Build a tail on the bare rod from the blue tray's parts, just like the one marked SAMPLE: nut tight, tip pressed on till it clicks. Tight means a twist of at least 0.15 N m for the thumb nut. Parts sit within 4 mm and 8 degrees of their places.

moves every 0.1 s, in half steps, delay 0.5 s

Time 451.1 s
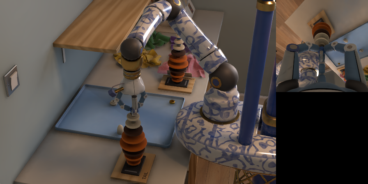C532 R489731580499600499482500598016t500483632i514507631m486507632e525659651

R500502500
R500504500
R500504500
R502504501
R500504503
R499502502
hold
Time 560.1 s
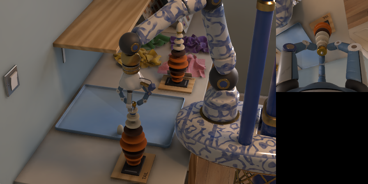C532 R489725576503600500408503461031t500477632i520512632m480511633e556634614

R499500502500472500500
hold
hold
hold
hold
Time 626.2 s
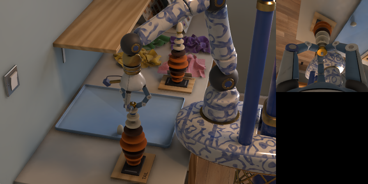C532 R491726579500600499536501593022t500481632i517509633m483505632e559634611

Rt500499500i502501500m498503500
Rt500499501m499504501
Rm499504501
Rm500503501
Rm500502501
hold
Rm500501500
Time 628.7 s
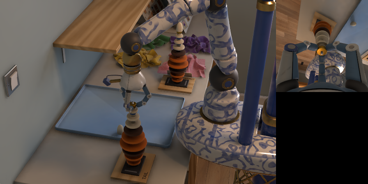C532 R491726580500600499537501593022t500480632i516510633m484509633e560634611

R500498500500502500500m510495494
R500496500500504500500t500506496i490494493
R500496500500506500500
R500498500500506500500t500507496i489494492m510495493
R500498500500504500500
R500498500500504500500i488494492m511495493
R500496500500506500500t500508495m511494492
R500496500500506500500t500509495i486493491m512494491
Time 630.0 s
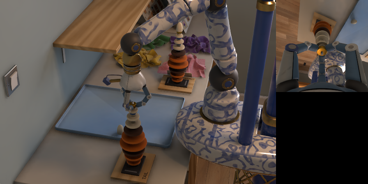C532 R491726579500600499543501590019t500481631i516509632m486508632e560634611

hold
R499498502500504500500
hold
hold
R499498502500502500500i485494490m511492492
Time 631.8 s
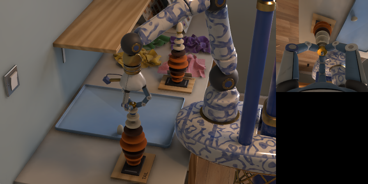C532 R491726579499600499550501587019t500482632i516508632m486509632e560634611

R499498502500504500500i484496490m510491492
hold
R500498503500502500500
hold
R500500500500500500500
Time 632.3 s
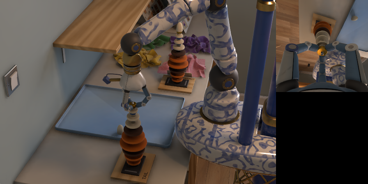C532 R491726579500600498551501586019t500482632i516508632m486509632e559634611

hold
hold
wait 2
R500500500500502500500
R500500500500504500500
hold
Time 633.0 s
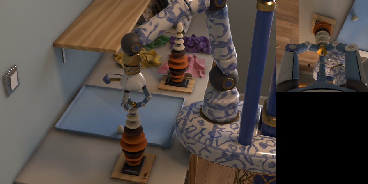C532 R491726579499600499551501586019t500482632i516509632m486509632e560634611

R500500500500504500500
R500500500500506500500
Ri483497490m509490492
R500498500500504500500
R502498501500506500500
hold
R502498501500504500500
R502498501500504500500
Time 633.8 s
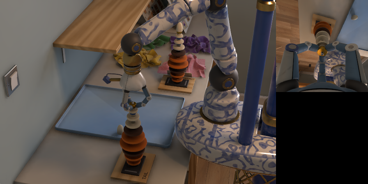C532 R491726579499600499554501584019t500482631i516509632m486509632e560634611

hold
hold
hold
R502500501500504500500
hold
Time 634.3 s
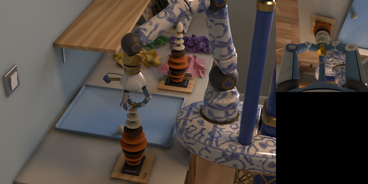C532 R491726579499600499556501583019t500482632i516509632m486509632e560634611

hold
hold
hold
R500498503500504500500i483498489
hold
hold
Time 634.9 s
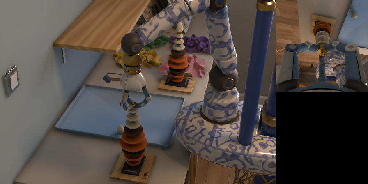C532 R491726579499600499557501582019t500482632i516509632m486509632e560634611

R502500501
R502500501500504500500
R502500501500506500500
hold
R502498501500504500500i484499491
R502498501500504500500
R502500501500506500500
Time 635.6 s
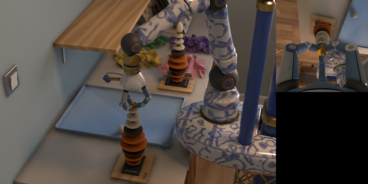C532 R491726579499600499559501581019t500482631i515509631m485509632e560634611

hold
R501498498500504500500
R501498498500504500500
R501500498500504500500
R501500498500504500500
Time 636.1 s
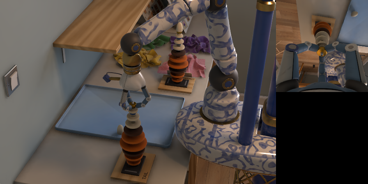C532 R491726579499600499561501579019t500482631i515509631m485509632e560634611

R501498498500506500500
hold
hold
Rt500506496i489497494m509492494
Rt500502499i495500498m503497498
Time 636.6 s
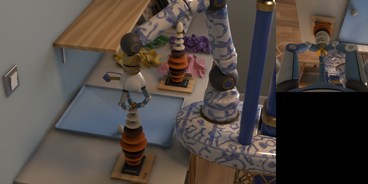C532 R491726579499600499564501577019t500482631i515509631m485509632e559634611

Rt500499500i500501500m499500500
Rt500499500i500501500m499500500
Rt500498500i501501500m498500500
R502500501t500498499i501502499
Rt500494500i504504499m494503499
Rt500492501i508506500m492504500
hold
Ri504502501
hold
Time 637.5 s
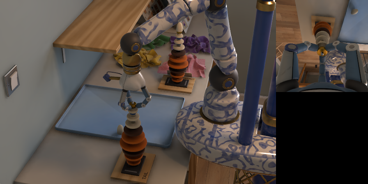C532 R491726579499600499565501576024t500480632i518509632m484511632e560634611

hold
hold
hold
hold
hold
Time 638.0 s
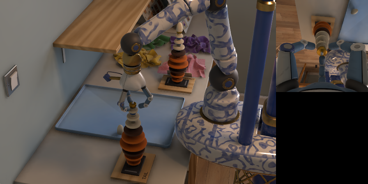C532 R491726579499600499565501576041t500472633i525514632m476514632e560634611

R500484500
R499466502
R497442503
R496430507500498500500
R493446526500488500500
R489472546500478500500
R483492562503470500500
R480500568503468500500
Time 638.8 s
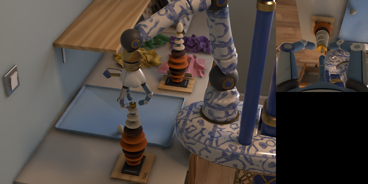C532 R491721579499600499565501576041t500472633i525514632m475515632e561633611

R483504568503466500500
R486510565502466501500
R485524559502466501500
R485538551502468501500
R486552546500468500500
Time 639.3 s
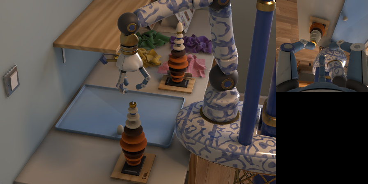C532 R488712590499600499552501586041t500472633i525514632m475515632e564633613

R487560542500466500500
R490562542500466500500
R491562540502468501500
R491562540502468501500
R493564539502466501500
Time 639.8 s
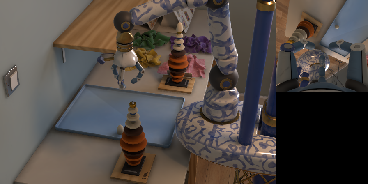C532 R483718605499600500524501597041t500472633i525514632m475515632e562633615

R493562539500466500500
R493560542500468500500
R491562540499468502500
R494564537500466503500
R492564533502466501500
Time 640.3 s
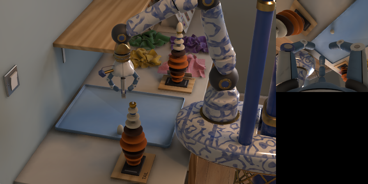C532 R480735616499600499493500600041t500472633i525514632m475515632e554635617

R491564532502468501500
R491570529500468500500
R493574526500468500500
R494578522502470501500
R497576519500474503500
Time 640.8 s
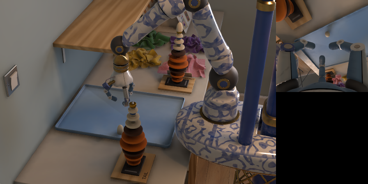C532 R477752626499600499463501593041t500472633i525514632m475515632e545638620

R499562513500484503500
R499544507
R500522503
R502506501500500500500
hold
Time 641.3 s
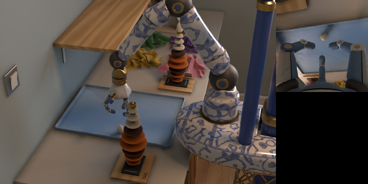C532 R475771632500600499439501579041t500472633i525514632m475515632e532645626

hold
R497508500
R497518500
R496528499
R493534499
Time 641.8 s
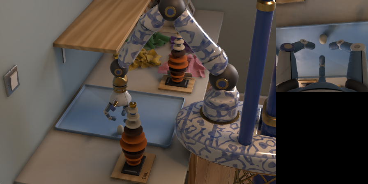C532 R475779634499600499435501576041t500472633i525514632m475515632e526650628

R493538499
R498538499
R501530498
R501522498
R501512498
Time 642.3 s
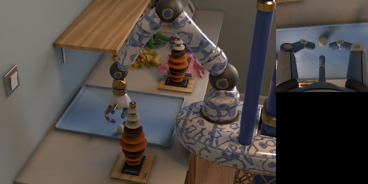C532 R474784634499600499435501576041t500472633i525514632m475515632e522653629

hold
hold
R500500500
hold
R500506500
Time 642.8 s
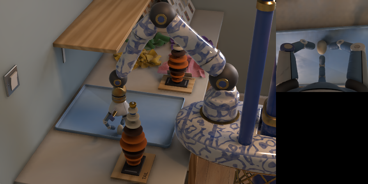C532 R473792633499600499435501576041t500472633i525514632m475515632e518658629

R502510501
R502512501
R503512500
R501512498
R498512499
R498510499
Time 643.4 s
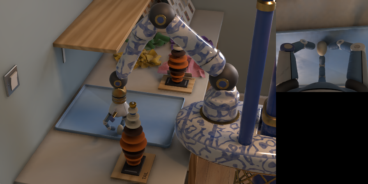C532 R473793633499600499435500576041t500472633i525514632m475515632e517658629

R500508500
R500506500
R500506500
R503506500
R503506500
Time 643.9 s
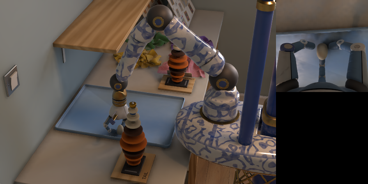C532 R474796633499600499435501576041t500472633i525514632m475515632e515660629

R500500500
hold
Rm499500501
hold
hold
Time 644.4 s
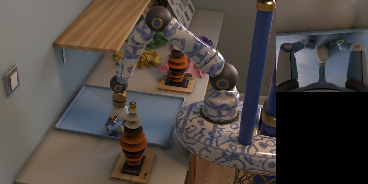C532 R474797633499600499435500576041t500472632i525514632m476515632e514661629

hold
Rt500502500i499499500m501499500
R503500500t500505500i496498500m504497500
hold
R500500500t500504500i496498500m504498500
Rt500503500i496498500m504498500
Ri496498500m504498500
R500502500t500503500i496498500m504498500
Rt500503500i501500500m499500500
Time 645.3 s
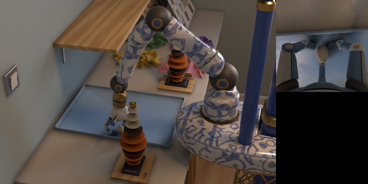C532 R474797633499600499435500576036t500475632i523513632m477513632e514661629

Rt500499500i499499500m501500500
R500500500t500501499i496498498m504498498
Rt500503498i492496496m508496496
Rt500505497i491495495m509495495
R500502500
Ri493496496
Ri493497496
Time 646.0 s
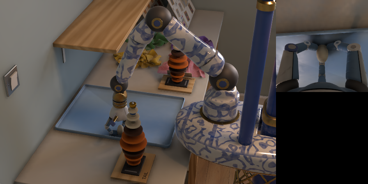C532 R474797633499600499435500576028t500479632i519511632m481511632e514661629

hold
Rm507496496
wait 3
R500494500
R500488500
R502482501
R502478501
R503470497
R504466495
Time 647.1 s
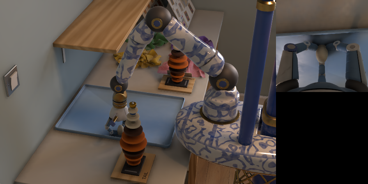C532 R474798633499600499435500576025t500479632i518510632m482510632e514661629

R504478495
R501492498
hold
hold
R503484500500502500500t500505497i492496495m509496495
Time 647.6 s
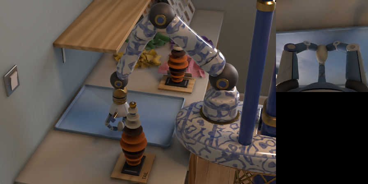C532 R474792633499600499435500576025t500479632i518510632m482510632e517658629

R505464497500506500500t500506497i491495495m510495495
R507438492500510500500m510495494
R508420488501512498500
R510414482501514498500i490495494
R511416475500514500500
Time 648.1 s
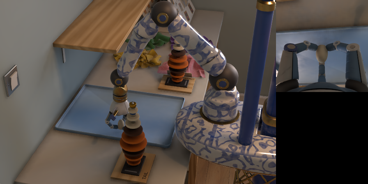C532 R475790632499600499435501576025t500479632i518510632m482510632e519656628

R511418470498514499500
R510418464498514499500
R512416462500514497500
R512414462501514498500
R515414462500514500500
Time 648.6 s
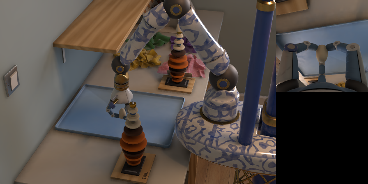C532 R477771629499600500443500582025t500479632i518510632m482510632e530646624

R513414461498514499500
R512414460498514499500
R510416458500514497500
R510418455500514497500
R510420455498514499500
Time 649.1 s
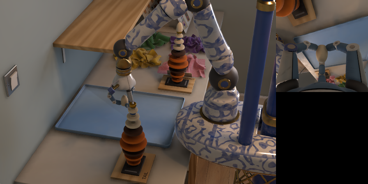C532 R480749620499600500454499589025t500479632i517510632m482510632e546638618

R511424454500514500500
R514430454500514500500
R515442447500512497500
R513456440500512497500
R511474427498510499500
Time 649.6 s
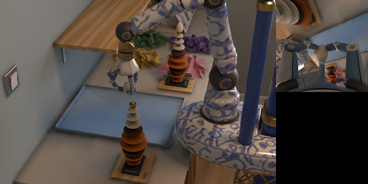C532 R484725608499600499467500594025t500479632i517510632m483510632e561633615

R509490420500508500500
R510506421500506500500
R507518432498506499500
R504526459
R502530483
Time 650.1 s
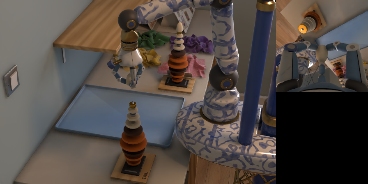C532 R488711593499600500478500597025t500479632i517510632m483510632e565632613

R501520498499500502500
hold
hold
hold
R500502500
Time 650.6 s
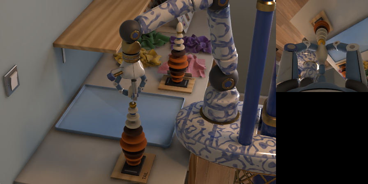C532 R489716579500600500481500598025t500479632i517510631m483510632e561633611

R499506502
R499508502t500506496i491496495m509494494
R499508502
hold
hold
hold
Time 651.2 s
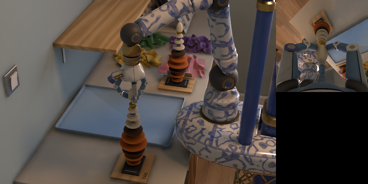C532 R489717579499600499482500598025t500479632i517510631m483510632e562633611

R500500500t500506497i491495494m510495494
R501502498
R501504498
R501504498
R500504500
R500504500
